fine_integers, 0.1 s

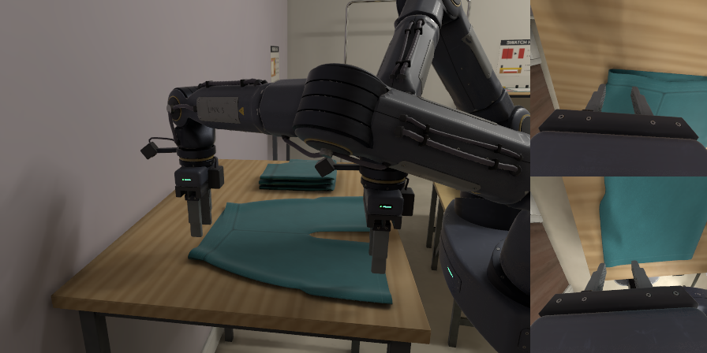R 312 169 68, 0 0 -100, 7 -100 0, 46. L 634 113 69, 0 0 -100, 7 -100 0, 46. Base. Camera 336 767 381, 24 -92 -30, -97 -25 -2
31184,16883,6761,-31387,-1138,-39,4602,63416,11288,6940,31391,1177,18,4602,0,0,0

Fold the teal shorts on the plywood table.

31132,17258,6458,-31394,-1202,-7,5602,63524,11259,6642,31391,1178,3,5602,0,0,0
